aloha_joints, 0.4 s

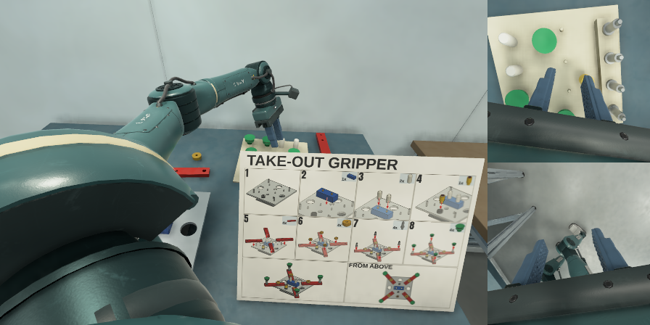R joints 98 97 -94 124 -89 93 -110, 310 -421 167, 0 0 -100, -68 -73 0, 60. L joints 74 52 -71 41 -80 83 -82, 566 474 93, 14 -34 -93, -92 -39 1, 36. Torso joints 406. Base. Head 50 40. Camera 84 65 524, 49 59 -64, 76 -64 0
[1.284, 0.906, -1.233, 0.712, -1.395, 1.454, -1.426, 0.33, 1.706, 1.691, -1.646, 2.163, -1.555, 1.627, -1.922, 0.55, 0.406, 0.000, 0.000, 0.000, 0.871, 0.699]

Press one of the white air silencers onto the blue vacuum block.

[1.187, 0.960, -1.186, 0.797, -1.395, 1.061, -0.793, 0.33, 1.706, 1.691, -1.647, 2.163, -1.555, 1.627, -1.922, 0.55, 0.406, 0.000, 0.000, 0.000, 0.871, 0.698]
